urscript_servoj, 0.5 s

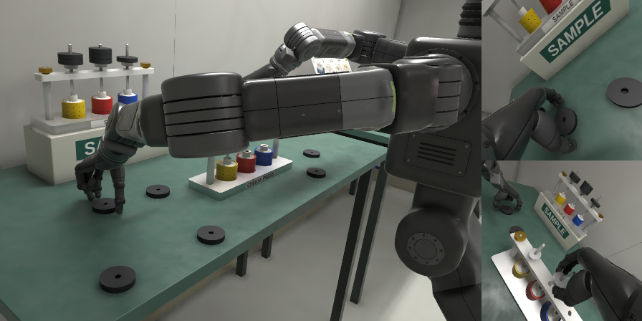R joints 96 24 -89 109 60 -74 66, 468 18 1027, 2 0 -100, 92 40 2, 24, tips 15 26 124, 24 65 125, 6 66 125, -10 43 56, -22 42 51. L joints 83 63 -100 86 66 -40 35, 559 393 869, 0 0 -100, -100 2 0, 75, tips 15 -2 124, 24 -92 125, 6 -92 125, -10 -40 66, -21 -39 60. Torso joints 306. Base. Camera -119 847 1272, 55 -76 -35, -79 -61 9
servoj([1.6832, 0.4224, -1.5512, 1.9010, 1.0537, -1.2939, 1.1499]) # right
rq_move(190) # right
set_thumb([0.015, 0.026, 0.124]) # right
set_index([0.024, 0.065, 0.125]) # right
set_middle([0.006, 0.066, 0.125]) # right
set_ring([-0.010, 0.043, 0.056]) # right
set_little([-0.022, 0.042, 0.051]) # right
servoj([1.4514, 1.1000, -1.7382, 1.5019, 1.1467, -0.6973, 0.6122]) # left
rq_move(55) # left
set_thumb([0.015, -0.002, 0.124]) # left
set_index([0.024, -0.092, 0.125]) # left
set_middle([0.006, -0.092, 0.125]) # left
set_ring([-0.010, -0.040, 0.066]) # left
set_little([-0.021, -0.039, 0.060]) # left
set_torso([0.306])
set_base([0.000, 0.000, 0.0000])

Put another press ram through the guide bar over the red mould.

servoj([1.6604, 0.4209, -1.5647, 1.9053, 1.0213, -1.2836, 1.1636]) # right
rq_move(230) # right
set_thumb([0.016, 0.042, 0.120]) # right
set_index([0.022, 0.055, 0.122]) # right
set_middle([0.006, 0.059, 0.123]) # right
set_ring([-0.011, 0.042, 0.056]) # right
set_little([-0.021, 0.042, 0.051]) # right
set_index([0.023, -0.092, 0.125]) # left
set_middle([0.006, -0.091, 0.125]) # left
set_little([-0.021, -0.039, 0.059]) # left
set_base([0.000, 0.000, -0.0001])
